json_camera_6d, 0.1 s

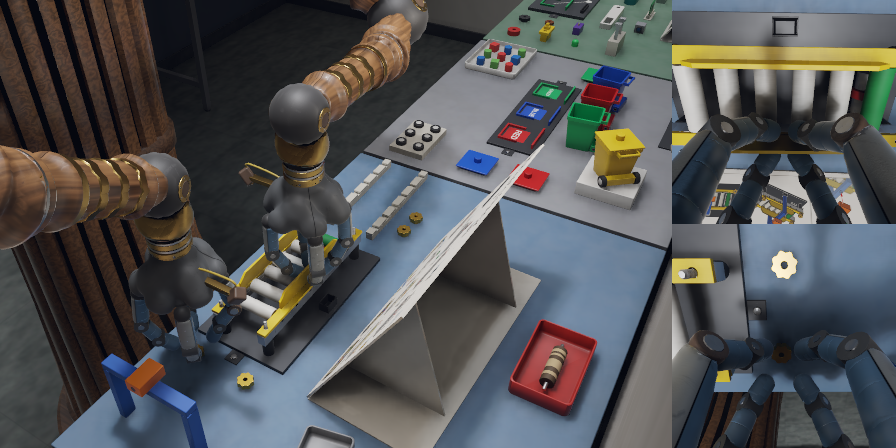R -217 170 1024, 2 77 63, -98 16 -15, 37, tips 0 -29 179, 28 0 179, 0 28 179, -28 0 179. L -40 70 1091, 3 77 63, -23 -61 76, 19, tips 0 20 178, 19 1 178, 0 -19 178, -19 0 179. Base. Camera 827, -3 -77 -63
{"right": {"position": [-0.217, 0.170, 1.024], "rotation": [0.218, 0.615, -0.758, -0.976, 0.156, -0.154], "gripper": 0.037, "thumb": [0.000, -0.029, 0.179], "index": [0.028, 0.000, 0.179], "middle": [0.000, 0.028, 0.179], "ring": [-0.028, 0.000, 0.179]}, "left": {"position": [-0.040, 0.070, 1.091], "rotation": [-0.972, 0.170, -0.160, -0.232, -0.612, 0.756], "gripper": 0.019, "thumb": [0.000, 0.020, 0.178], "index": [0.019, 0.001, 0.178], "middle": [0.000, -0.019, 0.178], "ring": [-0.019, 0.000, 0.179]}, "base": [0.000, 0.000, 0.000]}

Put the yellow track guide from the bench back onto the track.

{"right": {"position": [-0.217, 0.170, 1.024], "rotation": [0.218, 0.615, -0.758, -0.976, 0.156, -0.154], "gripper": 0.037, "thumb": [0.000, -0.029, 0.179], "index": [0.028, 0.000, 0.179], "middle": [0.000, 0.028, 0.179], "ring": [-0.028, 0.000, 0.179]}, "left": {"position": [-0.041, 0.070, 1.091], "rotation": [-0.972, 0.170, -0.160, -0.231, -0.612, 0.756], "gripper": 0.028, "thumb": [0.000, 0.025, 0.178], "index": [0.022, 0.000, 0.179], "middle": [0.000, -0.022, 0.179], "ring": [-0.021, 0.000, 0.179]}, "base": [0.000, 0.000, 0.000]}
